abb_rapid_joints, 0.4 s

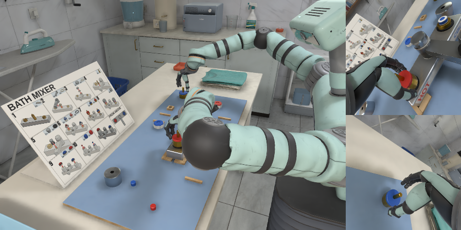R joints 118 65 -110 77 -124 72 -119, 698 -341 68, 0 0 -100, 80 -60 0, 61, tips 12 2 105, 20 76 106, 6 76 105. L joints 114 64 -90 118 86 -69 89, 547 88 75, -1 0 -100, -94 33 1, 50, tips 13 -8 104, 20 -71 105, 5 -71 105. Torso joints 132. Base. Camera 264 759 587, 36 -79 -50, -92 -40 -3
T_ROB_R: MoveAbsJ [117.7,65.4,-110.4,77.5,-123.5,71.9,-119.0], vmax, fine, tool0;
T_ROB_R: g_MoveTo 61.1;
T_ROB_R: Set_thumb [12.2,2.5,104.9];
T_ROB_R: Set_index [19.9,76.2,105.7];
T_ROB_R: Set_middle [5.8,76.2,105.3];
T_ROB_L: MoveAbsJ [114.0,63.9,-90.3,117.5,86.0,-69.3,89.2], vmax, fine, tool0;
T_ROB_L: g_MoveTo 50.0;
T_ROB_L: Set_thumb [13.1,-8.3,104.3];
T_ROB_L: Set_index [20.0,-70.6,105.3];
T_ROB_L: Set_middle [5.1,-71.2,105.4];
Set_torso [132.0];
Set_base [0.0,0.0,0.0];

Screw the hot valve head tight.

T_ROB_R: MoveAbsJ [118.5,65.8,-110.4,77.9,-123.6,72.4,-119.3], vmax, fine, tool0;
T_ROB_R: g_MoveTo 61.5;
T_ROB_R: Set_thumb [12.2,2.8,104.9];
T_ROB_R: Set_index [19.9,75.8,105.6];
T_ROB_R: Set_middle [5.8,75.7,105.3];
T_ROB_L: MoveAbsJ [128.6,49.4,-103.1,111.5,104.0,-96.3,146.1], vmax, fine, tool0;
T_ROB_L: g_MoveTo 49.9;
T_ROB_L: Set_thumb [13.0,-7.5,104.2];
T_ROB_L: Set_index [20.2,-71.3,105.3];
T_ROB_L: Set_middle [5.1,-71.1,105.4];
Set_torso [129.0];
